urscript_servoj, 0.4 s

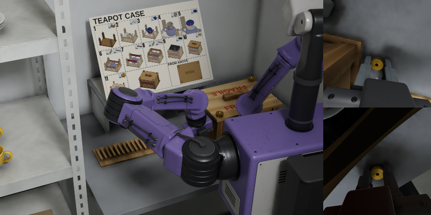R joints 136 -13 25 110 -11 -31 74, 416 -53 15, 0 0 -100, -38 -93 0, 26. L joints 99 32 64 100 -64 -69 -90, 490 78 19, 3 -16 -99, -13 98 -16, 26. Torso joints 729. Base. Camera -871 628 1133, 80 -24 -54, -28 -96 1
servoj([2.3816, -0.2279, 0.4398, 1.9181, -0.1925, -0.5406, 1.2938]) # right
rq_move(185) # right
servoj([1.7209, 0.5658, 1.1121, 1.7443, -1.1245, -1.2030, -1.5654]) # left
rq_move(183) # left
set_torso([0.729])
set_base([0.000, 0.000, 0.0000])

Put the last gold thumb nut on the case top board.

servoj([2.5971, -0.0935, 0.5150, 1.9637, -0.0966, -0.7885, 1.3266]) # right
rq_move(254) # right
servoj([1.8709, 0.6045, 1.1891, 1.7913, -0.9266, -1.3789, -1.5213]) # left
rq_move(254) # left
